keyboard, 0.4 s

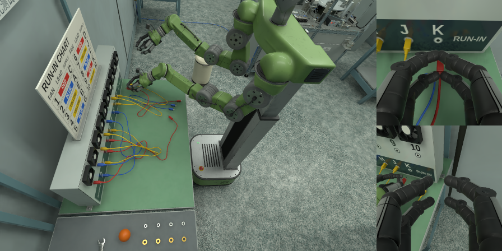R -218 723 1044, -76 56 -33, -40 0 92, 15, tips 18 -16 147, 18 15 147, -18 16 146, -18 -16 147. L -266 869 860, -83 56 -4, -5 0 100, 0, tips 18 3 145, 18 -6 146, -18 -6 146, -18 9 146. Base. Camera 941, 9 82 56, 99 -11 0

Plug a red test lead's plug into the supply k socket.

L> a2 s1
